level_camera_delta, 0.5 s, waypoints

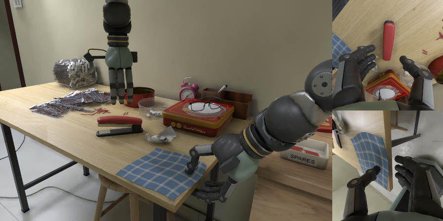R 80 306 415, -54 77 35, 64 64 -43, 33, tips 0 -26 145, 23 25 147, 0 25 147, -23 25 147. L -137 186 662, -1 100 0, -27 0 96, 56, tips 0 38 145, 23 -36 147, 0 -36 146, -23 -36 146. Camera 314, 1 33 94, 100 -2 0

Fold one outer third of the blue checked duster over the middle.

R499511500500500501501t500500500i500500500m500500500r500499500 L500500500500500500501t500500500i500500500m500500500r500500500
